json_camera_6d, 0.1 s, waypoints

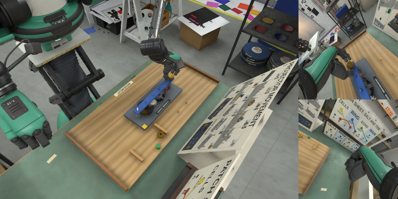R -248 89 511, -1 61 79, 71 56 -42, 0, tips 21 44 80, 17 48 124, 6 44 75, -10 40 66, -22 38 59. L 89 -101 872, -1 62 79, -66 59 -47, 35, tips 15 -22 125, 23 -71 126, 6 -72 125, -10 -40 66, -21 -39 60. Base. Camera 724, 1 -61 -79
{"right": {"position": [-0.248, 0.089, 0.511], "rotation": [0.701, -0.560, 0.441, 0.713, 0.558, -0.424], "gripper": 0.000, "thumb": [0.021, 0.044, 0.080], "index": [0.017, 0.048, 0.124], "middle": [0.006, 0.044, 0.075], "ring": [-0.010, 0.040, 0.066], "little": [-0.022, 0.038, 0.059]}, "left": {"position": [0.089, -0.101, 0.872], "rotation": [0.755, 0.519, -0.401, -0.656, 0.591, -0.469], "gripper": 0.035, "thumb": [0.015, -0.022, 0.125], "index": [0.023, -0.071, 0.126], "middle": [0.006, -0.072, 0.125], "ring": [-0.010, -0.040, 0.066], "little": [-0.021, -0.039, 0.060]}, "base": [0.000, 0.000, 0.000]}

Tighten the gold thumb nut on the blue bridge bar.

{"right": {"position": [-0.248, 0.090, 0.511], "rotation": [0.690, -0.566, 0.451, 0.723, 0.550, -0.418], "gripper": 0.000, "thumb": [0.021, 0.044, 0.080], "index": [0.017, 0.047, 0.125], "middle": [0.006, 0.044, 0.075], "ring": [-0.010, 0.040, 0.066], "little": [-0.022, 0.038, 0.060]}, "left": {"position": [0.088, -0.102, 0.870], "rotation": [0.981, 0.156, -0.116, -0.194, 0.775, -0.602], "gripper": 0.035, "thumb": [0.015, -0.021, 0.125], "index": [0.023, -0.071, 0.126], "middle": [0.006, -0.072, 0.126], "ring": [-0.010, -0.040, 0.066], "little": [-0.021, -0.039, 0.060]}, "base": [0.000, 0.000, -0.001]}
